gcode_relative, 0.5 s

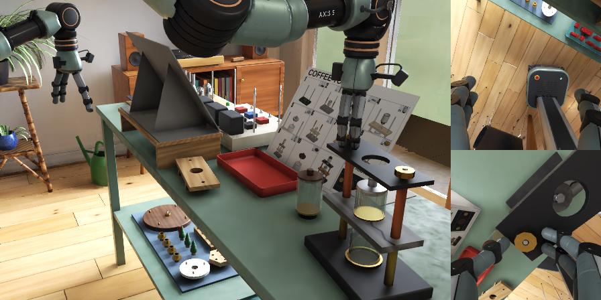R 468 -556 245, -1 1 -100, -96 -28 1, 42, tips 0 -30 146, 12 29 147, -12 29 147. L 390 238 193, 0 0 -100, 0 -100 0, 126, tips 0 75 145, 12 -74 147, -12 -74 147. Base. Camera -308 -890 525, 72 59 -36, 63 -77 0

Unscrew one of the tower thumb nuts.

T1 G91 G1 X0.0 Y-0.1 Z-0.1 A-0.3 B-0.3 C-7.6 S33.1
T1 M100 (thumb) 0.0 5.6 -0.2
T1 M100 (index) 0.0 -5.1 0.1
T1 M100 (middle) 0.0 -4.6 0.1
